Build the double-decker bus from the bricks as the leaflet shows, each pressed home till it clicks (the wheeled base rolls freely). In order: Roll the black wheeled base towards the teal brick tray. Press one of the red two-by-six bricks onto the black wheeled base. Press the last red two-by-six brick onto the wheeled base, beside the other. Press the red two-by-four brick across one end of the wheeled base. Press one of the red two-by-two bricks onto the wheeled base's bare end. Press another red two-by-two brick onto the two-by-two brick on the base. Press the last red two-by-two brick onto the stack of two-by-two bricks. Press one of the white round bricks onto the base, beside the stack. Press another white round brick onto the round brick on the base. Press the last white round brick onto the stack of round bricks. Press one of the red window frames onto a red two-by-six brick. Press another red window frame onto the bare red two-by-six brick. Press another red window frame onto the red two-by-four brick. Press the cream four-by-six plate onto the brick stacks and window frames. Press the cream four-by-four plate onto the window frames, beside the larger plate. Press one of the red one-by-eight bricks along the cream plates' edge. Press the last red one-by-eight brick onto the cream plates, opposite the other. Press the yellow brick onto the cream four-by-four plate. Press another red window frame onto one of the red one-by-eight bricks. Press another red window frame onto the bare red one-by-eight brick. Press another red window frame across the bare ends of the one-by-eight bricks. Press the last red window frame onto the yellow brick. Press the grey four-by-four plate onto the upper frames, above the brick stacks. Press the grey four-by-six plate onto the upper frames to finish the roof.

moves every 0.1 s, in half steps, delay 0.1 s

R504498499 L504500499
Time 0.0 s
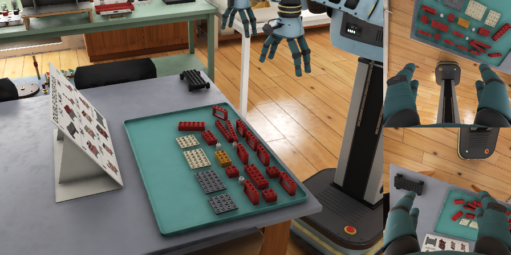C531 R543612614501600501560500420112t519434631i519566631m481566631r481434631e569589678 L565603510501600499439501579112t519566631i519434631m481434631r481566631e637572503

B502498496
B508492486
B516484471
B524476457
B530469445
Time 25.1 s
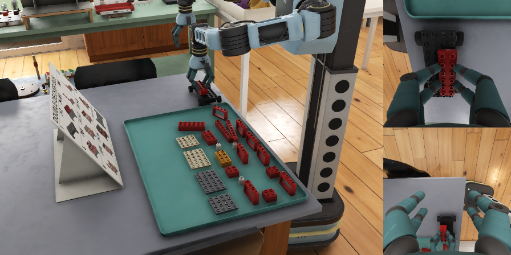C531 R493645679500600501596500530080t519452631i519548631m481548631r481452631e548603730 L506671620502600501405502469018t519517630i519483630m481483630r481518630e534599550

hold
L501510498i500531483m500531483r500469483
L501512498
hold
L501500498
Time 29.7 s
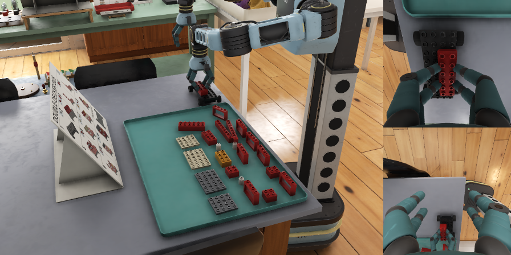C531 R493645679499600501596500529080t519452631i519548631m481548631r481452631e548603730 L506672621501600501405501469018t519517630i519483630m481483630r481517630e534600551

hold
L502526495
L502528495
hold
L502530495
hold
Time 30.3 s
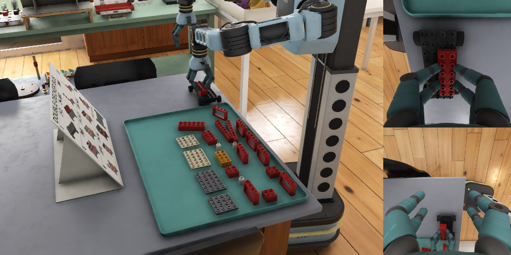C531 R493645679499600501596500530080t519452631i519548631m481548631r481452631e548603730 L506672621501600501405501469018t519517630i519483630m481483630r481517630e534600551

hold
hold
hold
L498500499500500500500
hold
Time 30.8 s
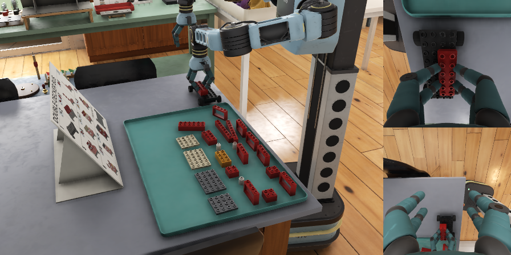C531 R493645679499600501596500530080t519452631i519548631m481548631r481452631e548603730 L506672621501600501405501469018t519517630i519483630m481483630r481517630e534600550

L498502499
hold
hold
L503498499
hold
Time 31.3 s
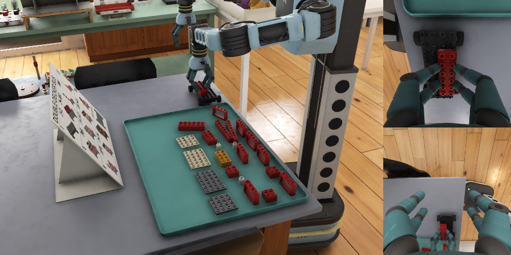C531 R493645679500600501596500530080t519452631i519548631m481548631r481452631e548603730 L506672621501600501405502469018t519517630i519482630m481482630r481517630e534600550

hold
hold
hold
Lt500484494i500525488m500525488r500475488
Lt500495498i500509497m500509497r500491497
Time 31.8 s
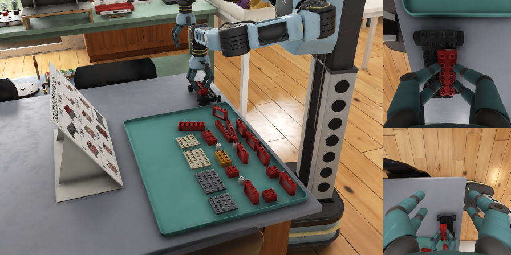C531 R493645679500600501596500530080t519452631i519548631m481548631r481452631e548603730 L506671621501600501405501469019t519517630i519482630m481482630r481517630e534600550

Lt500501500i500499500m500499500r500501500
Lt500503500i500497500m500497500r500503500
Lt500504500i500495500m500495500r500505500
Lt500511501i500489500m500489500r500511500
Lt500511501
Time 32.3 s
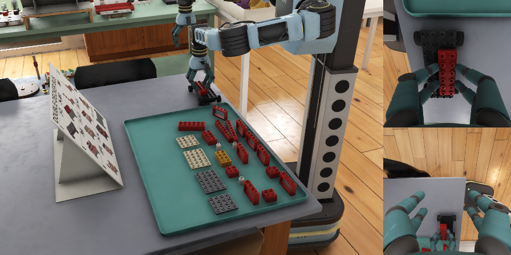C531 R493645679500600501596500530080t519452631i519548631m481548631r481452631e548603730 L506671621501600501405501469027t519522630i519478631m481478631r481522631e534600550

Lt500507501i500493500m500493500r500507500
hold
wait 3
L502496496
L501490492
L500464476498502499500
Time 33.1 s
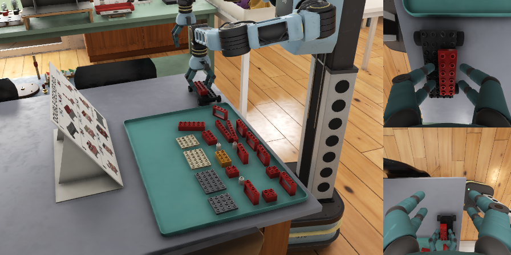C531 R493645679500600501596500530080t519452631i519548631m481548631r481452631e548603730 L506671621501600501405501469044t519530631i519470631m481470631r481530631e534600550

L498440455498506499500
L494438425500512500500
L491456399500516500500t500506500i500494500m500494500r500506500
L488480381501518498500t500518500i500482500m500482500r500518500
L485498373498520499500t500528500i500471500m500471500r500529500
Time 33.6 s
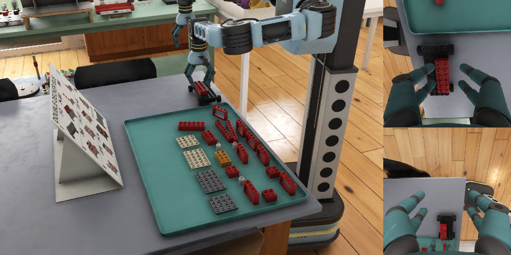C531 R493645679500600501596500530080t519452631i519548631m481548631r481452631e548603730 L505663611501600501403501474046t519531631i519469631m481469631r481531631e535595541

L484508370498520499500t500527501i500472501m500472501r500528501
L485512373498520499500t500517500i500479500m500478500r500522500
L485512373498520499500t500510499i500488499m500488499r500512499
L486514375498520499500
L486514375500520500500
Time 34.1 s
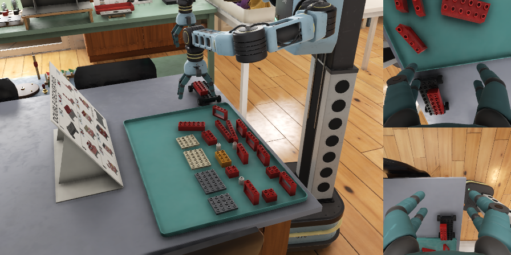C531 R493645679500600501596500529080t519452631i519548631m481548631r481452631e548603730 L502663586501600500401502488110t519563632i519436632m481436632r481564632e544594523

L485514377500520500500
L487512389500518500500
L488510405497516501500
L491508428497512501500
L494506449497508501500
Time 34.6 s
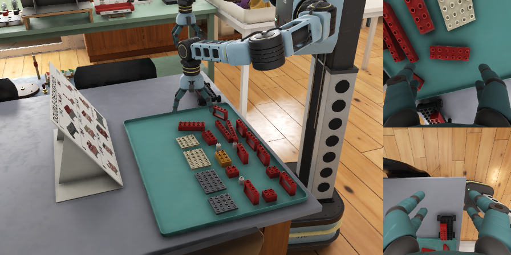C531 R493645679500600501596500530080t519452631i519548631m481548631r481452631e548603730 L499666562502600501400502501112t519566631i519434631m481434631r481566631e553595511

L496504470
L500502485500502500500
hold
hold
hold
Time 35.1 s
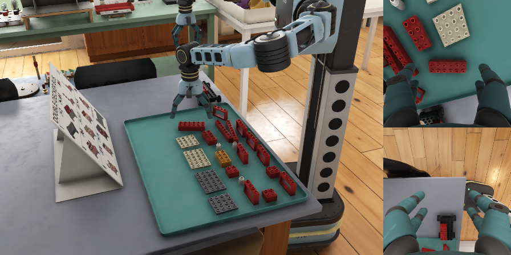C531 R493645679500600501596500530080t519452631i519548631m481548631r481452631e548603730 L498667556501600500400501505112t519566631i519434631m481434631r481566631e556595508

hold
hold
hold
L501498503
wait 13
L503506503t500497501i500504502m500504502r500496502
L503514508t500488504i500518505m500518505r500482505
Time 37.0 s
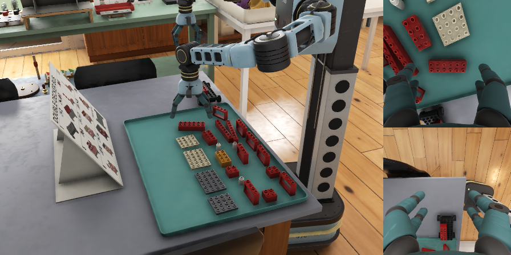C531 R493645679500600501596500530080t519452631i519548631m481548631r481452631e548603730 L497667556501600500400501505112t519566631i519434631m481434631r481566631e555595509

L502524514t500496501i500506502m500506502r500494502e488504512
L503532519t500487503i500521504m500521504r500479504
L503536519t500479502i500534501m500534501r500466501
L502540516t500502499i500497499m500497499r500503499
L502538510t500496499i500507499m500507499r500493499
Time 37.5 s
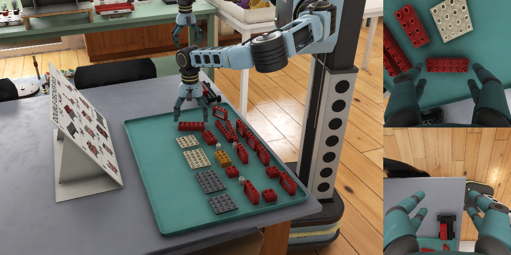C531 R493645679500600501596500530080t519452631i519548631m481548631r481452631e548602730 L498672559502600500400502505079t519550635i519455636m481455636r481545636e554596511

L502534505t500515495i500475494m500476494r500524494
L501532503t500509497m500483495r500517495
L501528498i500483496
L502520496i500493498
hold
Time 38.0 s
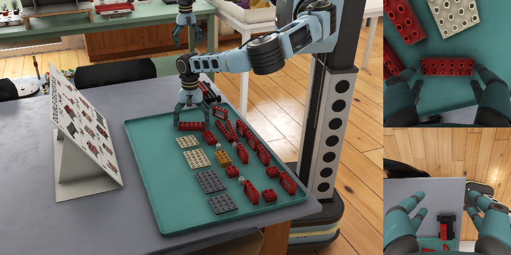C531 R493645679500600501596500529080t519452631i519548631m481548631r481452631e548602730 L498678560502600499400503505102t519560631i519441632m481442632r481558632e552599513

L503498499501500503500
hold
hold
hold
hold
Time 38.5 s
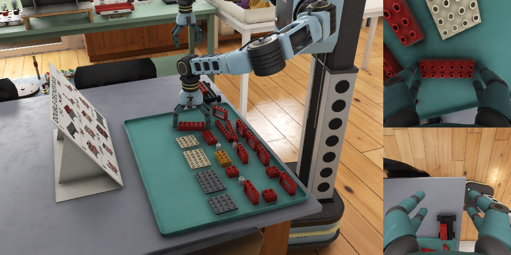C531 R493645679500600501596500529080t519452631i519548631m481548631r481452631e548602730 L498679560501600500400501505105t519561631i519439631m481439631r481561631e553599512

L502498501
L503498503t500495500i500507500m500506500r500494500
L502498505t500489500i500513500m500512500r500488500
L503498503t500489500
Lt500498500i500505501m500504501r500496501
Lt500486501i500523501m500520501r500480501
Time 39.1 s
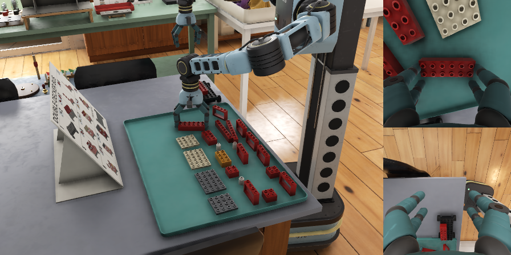C531 R493645679500600501596500530080t519452631i519548631m481548631r481452631e548602730 L498679561501600500400501505089t519552631i519447630m481449631r481551631e552599512

Lt500474499i500540496m500536496r500464496
Lt500468497i500547492m500543492r500457492
Lt500468496m500532490r500468490
Lt500475499i500536496m500507498r500493498
Lt500483500i500526499m500486504r500514504
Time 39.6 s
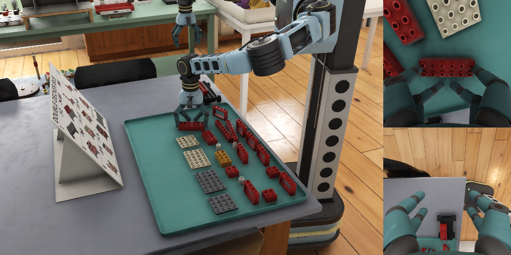C531 R493645679500600501596500530080t519452631i519548631m481548631r481452631e548602730 L498679561501600500400501505083t519549631i519450631m481490625r481510625e552599512

Lt500488501i500521500m500477507r500523507
Lt500490500i500517500m500478504r500522504
Lt500492501i500514501m500483502r500517502
L502492501t500494501i500510501m500487500r500513500
L502478501t500495501i500509501m500490500r500510500
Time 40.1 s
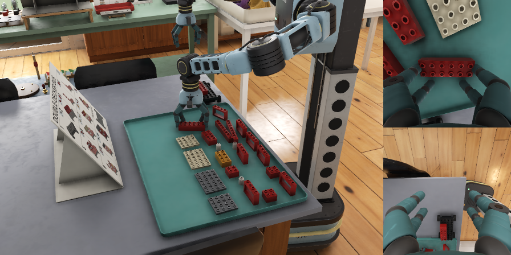C531 R493645679500600501596500530080t519452631i519548631m481548631r481452631e548602730 L498679561501600500400501505085t519550631i519448631m481466632r481535632e552599512

L502456501t500487500i500518500m500501499r500499499
L503436499i500517500m500503499r500497499
L505422504500504500500t500488500i500516500
L509418515500514500500t500490500m500501500r500499500
L514426533500524500500
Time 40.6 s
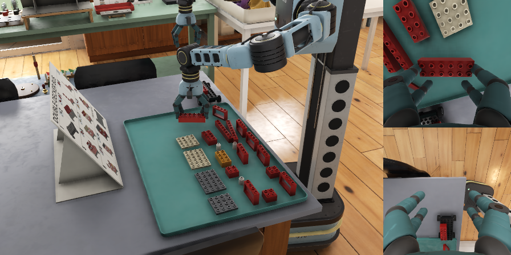C531 R493645679500600501596500530080t519452631i519548631m481548631r481452631e548602730 L498669561501600500400501506083t519548631i519448630m481463631r481537631e553596511

L518442552500534500500r500501500
L523458570500542500500i500516501m500499500
L526472578500546500500
L528482583498546499500e466488537
L530490584500546500500
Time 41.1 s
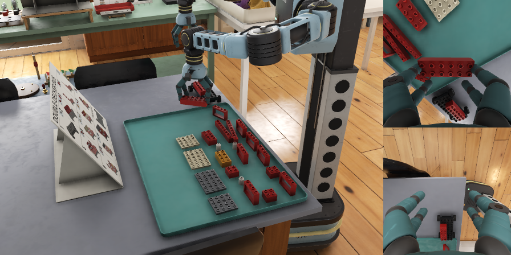C531 R493645679500600501596500530080t519452631i519548631m481548631r481452631e548602730 L502659572500600500405500531084t519548631i519448630m481463631r481537631e551592513

L530496584500546500500
L530500584500546500500
L528502583500546500500
L528500583500546500500
L528498583500546500500
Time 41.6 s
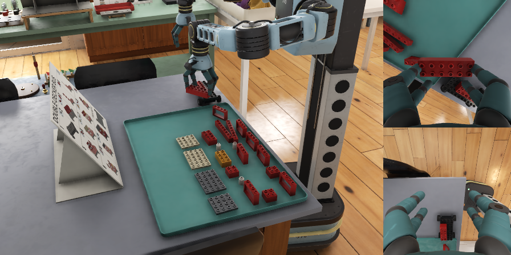C531 R493645679500600501596500530080t519452631i519548631m481548631r481452631e548603730 L507658589500600499420501560084t519548631i519448630m481463631r481537631e544591522

L531496582500546500500
L534496581500546500500
L535498582502546501500
L535500584502544501500
L535504584502544501500
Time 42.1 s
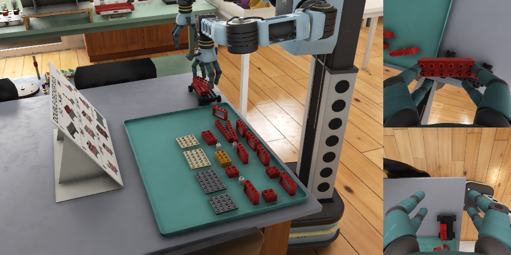C531 R493645679500600501596500530080t519452631i519548631m481548631r481452631e548603730 L513658606500600498443501582084t519548631i519448630m481463631r481537631e538591533

L533514583500542500500
L531526578500540500500
L525538566500530500500
L517546545502518501500
L510546526502508501500
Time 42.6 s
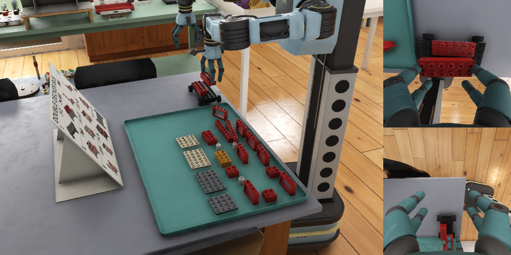C531 R493645679500600501596500530080t519452631i519548631m481548631r481452631e548603730 L519662622500600498467502594084t519548631i519448630m481463631r481538631e534594547

L507540510
L501528503
hold
hold
hold
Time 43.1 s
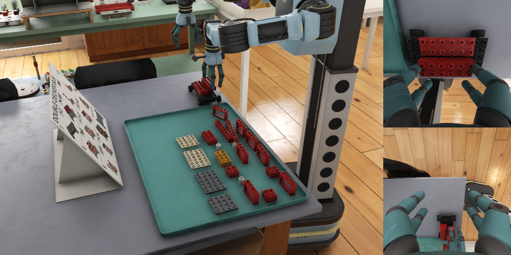C531 R493645679500600501596500530080t519452631i519548631m481548631r481452631e548603730 L520669624500600498469502595084t519548631i519448630m481463631r481538631e533598551

hold
hold
hold
L503498497
L502498496
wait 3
L501502498501500498500t500488500i500520500m500503500r500497500
L498506499t500480499i500532498m500516498r500484498
L496508500t500470496i500546492m500530493r500470493
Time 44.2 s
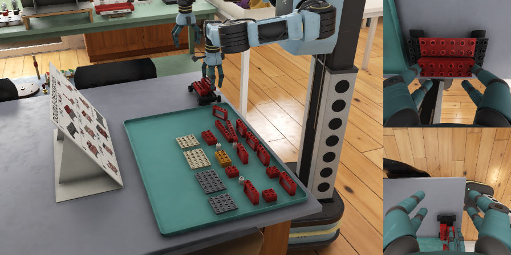C531 R493645679500600501596500530080t519452631i519548631m481548631r481452631e548603730 L519669624500600498469501595083t519548631i519448630m481464631r481536631e533598551

L496506500t500463493i500557485m500537487r500463487
L498504499m500527489r500473489
Li500556486m500513495r500487495
Lm500504500r500496500
hold
hold
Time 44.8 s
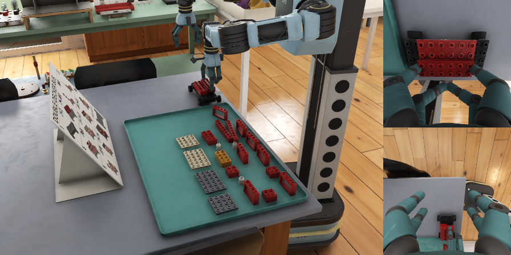C531 R493645679500600501596500530080t519452631i519548631m481548631r481452631e548603730 L518670624500600499469501595082t519546630i519448630m481494624r481506624e534599551

Lm500505497r500495497
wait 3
L500500500
hold
L499502502
L500504500
L501504498
L502504496
L502504496
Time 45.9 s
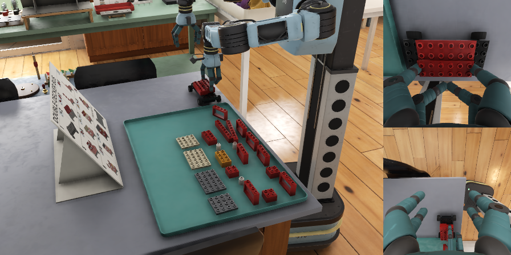C531 R493645679500600501596500530080t519452631i519548631m481548631r481452631e548603730 L518671624500600499469501595082t519546630i519448630m481494624r481506624e534599552

hold
L501504498501500498500
L501506498
L501508498
hold
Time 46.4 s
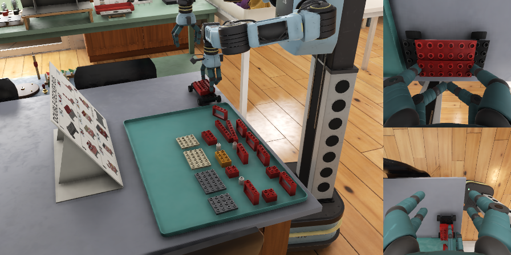C531 R493645679500600501596500530080t519452631i519548631m481548631r481452631e548603730 L518671624501600499469501595082t519546630i519448630m481494624r481506624e534599551

L501498498
hold
hold
hold
hold
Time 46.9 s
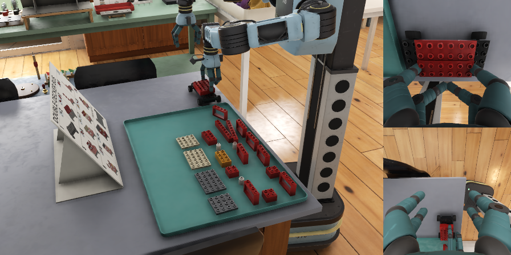C531 R493645679500600501596500530080t519452631i519548631m481548631r481452631e548603730 L518671624501600499469501595081t518546630i519448630m481494624r481506624e534599551

hold
L503502499
L503508499
L503514499
L503518497
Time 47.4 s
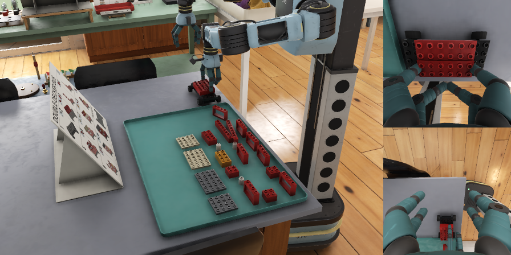C531 R493645679500600501596500530080t519452631i519548631m481548631r481452631e548603730 L518671624501600499469501595082t519546630i519448630m481494624r481506624e534599551

L503522497
L503524497
L502524496
L502526496
hold
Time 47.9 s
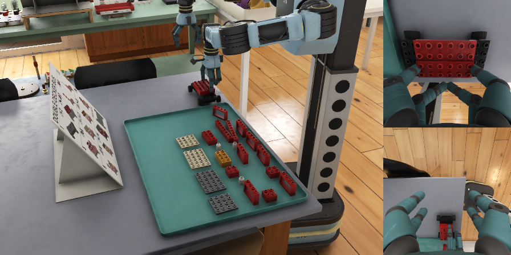C531 R493645679499600501596500529080t519452631i519548631m481548631r481452631e548603730 L518672624499600499469501595082t519545630i519447630m481494624r481506624e534600552

L503526497
L504524495
L504526495
hold
L502526495
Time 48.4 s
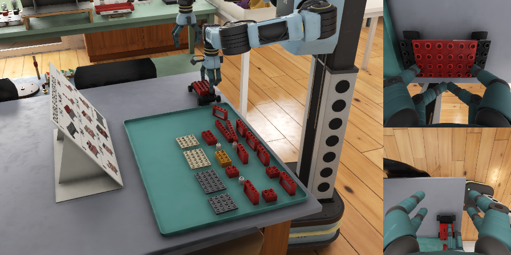C531 R493645679499600501596500530080t519452631i519548631m481548631r481452631e548603730 L518673625499600499469501595082t519545630i519447630m481494624r481506624e534600552

hold
L502528495
hold
hold
hold
L501506498501500498500
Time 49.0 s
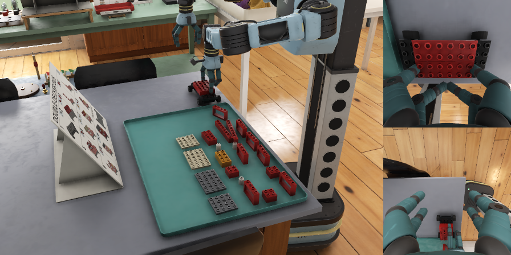C531 R493645679499600501596500529080t519452631i519548631m481548631r481452631e548603730 L518673625498600499469501595082t519545629i519447630m481494624r481506624e534600552

L502510496500500496500
L502508496
L504506495t500473497i500545494m500504498r500497498
Lt500491500i500516501m500501499r500499499
Lt500501500i500499500m500499500r500501500
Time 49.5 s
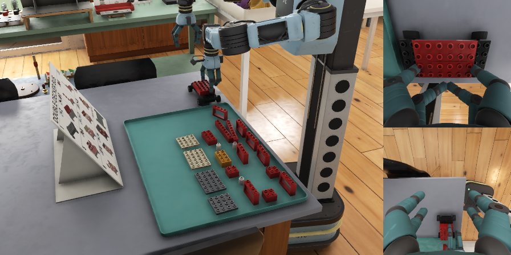C531 R493645679500600501596500530080t519452631i519548631m481548631r481452631e548603730 L518673625499600499469501595082t519545629i519447630m481494624r481506624e534600552

Lt500503500i500497500m500497501r500503501
Lt500505500i500495500m500495501r500505501
L503504497t500515500i500486500m500468506r500532506
Lt500522500i500488501m500456507r500543507
Lt500519500i500493501m500456505r500544505
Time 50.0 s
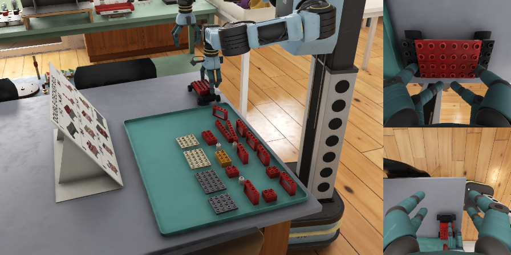C531 R493645679500600501596500530080t519452631i519548631m481548631r481452631e548603730 L518673624500600499469501595104t519557629i519437630m481479629r481521628e534600552

Lt500512499i500499501m500470501r500530501
Lt500501501i500502502m500483499r500517499
Lt500498501
Lt500492502i500505502m500499500r500501500
Lt500486505i500517505m500513503r500487503
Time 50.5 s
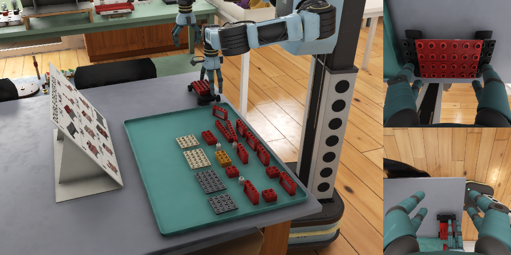C531 R493645679500600501596500530080t519452631i519548631m481548631r481452631e548603730 L518673624500600499469502595112t519570630i519432631m481440632r481559631e534600552

Lt500477506i500533506m500529503r500471503
Lt500470505i500546503m500542499r500458499
Li500542503r500467498
Lt500481501i500530500m500519496r500481496
L502504496t500480497i500527496m500504495r500496495
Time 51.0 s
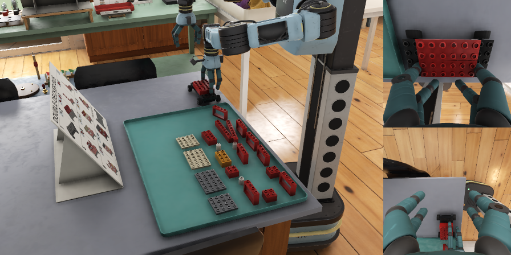C531 R493645679500600501596500529080t519452631i519548631m481548631r481452631e548603730 L518673624500600498469502595091t518555634i519447635m481479633r481521633e534600552

L502486496t500488498i500515498m500487499r500512499
L500464491t500497498i500503497m500475500r500525500
L500436471
L500426443
L501436410
